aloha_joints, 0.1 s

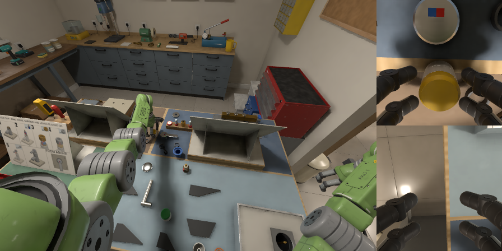R joints 43 2 77 34 120 148 -13, 430 -519 171, 0 0 -100, 0 100 0, 44, tips 18 -30 146, 18 30 147, -18 30 147, -18 -30 147. L joints 16 63 -11 36 147 105 132, 664 366 43, 0 0 -100, -100 -3 0, 46, tips 18 31 146, 18 -32 146, -18 -31 146, -18 31 146. Torso joints 757. Base. Head 11 47. Camera 113 15 763, 67 13 -73, 19 -98 0
[0.283, 1.095, -0.199, 0.621, 2.563, 1.836, 2.311, 0.37, 0.018, 0.031, 0.146, 0.018, -0.032, 0.146, -0.018, -0.031, 0.146, -0.018, 0.031, 0.146, 0.746, 0.033, 1.349, 0.587, 2.090, 2.586, -0.228, 0.35, 0.018, -0.030, 0.146, 0.018, 0.030, 0.147, -0.018, 0.030, 0.147, -0.018, -0.030, 0.147, 0.757, 0.000, 0.000, 0.000, 0.194, 0.820]

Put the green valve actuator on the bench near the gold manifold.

[0.283, 1.006, -0.133, 0.790, 2.457, 2.044, 2.179, 0.36, 0.018, 0.030, 0.146, 0.018, -0.031, 0.147, -0.018, -0.031, 0.147, -0.018, 0.030, 0.147, 0.689, -0.093, 1.432, 0.646, 2.059, 2.624, -0.206, 0.36, 0.018, -0.030, 0.146, 0.018, 0.031, 0.147, -0.018, 0.031, 0.147, -0.018, -0.031, 0.147, 0.757, 0.000, 0.000, 0.000, 0.194, 0.820]
